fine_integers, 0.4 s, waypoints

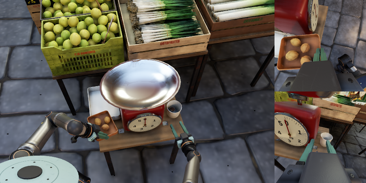R 662 -206 724, 61 71 -34, 77 -63 8, 41. L 386 51 768, 43 -29 -85, -48 -87 5, 2. Camera 42 -389 1983, 45 32 -83, 56 -83 -1
66187,-20573,72439,-20210,-10368,-14708,4139,38613,5140,76819,27729,-6927,7541,237

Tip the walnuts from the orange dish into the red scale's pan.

66179,-20567,72428,-20228,-10375,-14711,4139,39243,4434,86884,29336,-4591,7822,0
